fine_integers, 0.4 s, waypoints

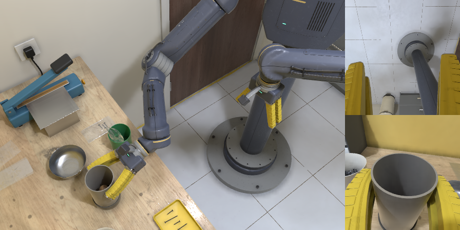R 803 -506 127, 80 -54 -26, -56 -83 0, 85. L 439 -85 214, 0 0 -100, -51 -86 0, 110. Camera 1137 -160 1140, -54 -17 -83, -30 95 0
80262,-50596,12696,21462,-6569,16490,8525,43866,-8454,21414,30300,-8283,6,11011

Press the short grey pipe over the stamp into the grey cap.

80273,-50636,12378,21480,-6552,16419,10701,43859,-8461,21403,30297,-8281,-2,11020
